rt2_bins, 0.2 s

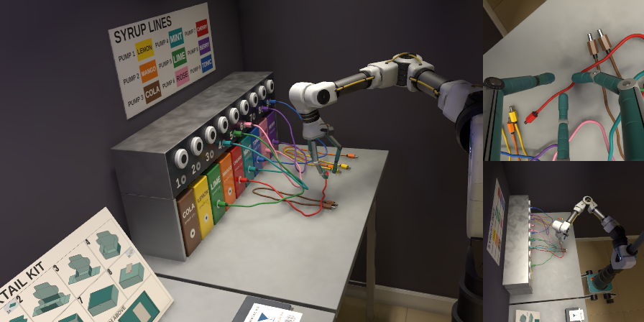R 487 -311 969, -22 -7 -97, 87 44 -23, 29, tips 0 -21 199, 18 10 199, -18 10 200. Base. Camera 128 1101 1681, 40 -82 -41, -91 -39 -10

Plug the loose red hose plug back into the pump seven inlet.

0 135 100 127 121 126 199 212 128 128 128 128 128 128 128 128 128 128 128 128
